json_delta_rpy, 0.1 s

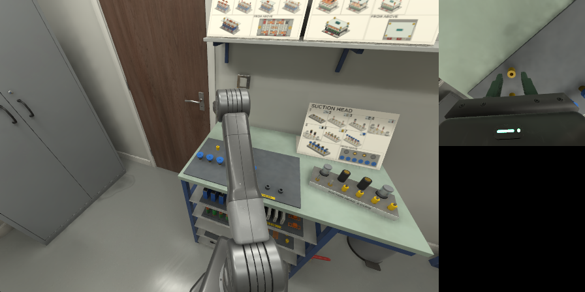R 691 262 934, 0 0 -100, -57 -82 0, 40. Base. Camera -87 32 1533, 73 28 -63, 36 -93 0

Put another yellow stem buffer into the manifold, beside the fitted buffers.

{"arm": {"position": {"x": 0.1, "y": 0.3, "z": -1.5}}}
